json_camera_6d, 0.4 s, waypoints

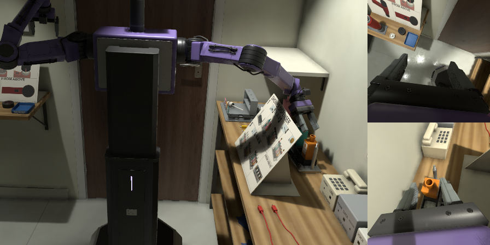R 543 23 1617, 29 89 -36, -90 13 -41, 53. L -651 -425 1770, -20 64 74, 97 2 24, 94. Base. Camera 828, 5 -91 -41
{"right": {"position": [0.543, 0.023, 1.617], "rotation": [0.321, -0.441, -0.838, -0.902, 0.127, -0.412], "gripper": 0.053}, "left": {"position": [-0.651, -0.425, 1.770], "rotation": [-0.139, -0.767, 0.627, 0.970, 0.021, 0.241], "gripper": 0.094}, "base": [0.000, 0.000, 0.000]}

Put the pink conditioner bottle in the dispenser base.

{"right": {"position": [0.532, -0.110, 1.618], "rotation": [0.350, -0.331, -0.876, -0.920, 0.055, -0.388], "gripper": 0.052}, "left": {"position": [-0.651, -0.425, 1.770], "rotation": [-0.139, -0.766, 0.627, 0.971, 0.020, 0.240], "gripper": 0.094}, "base": [0.000, 0.000, 0.000]}
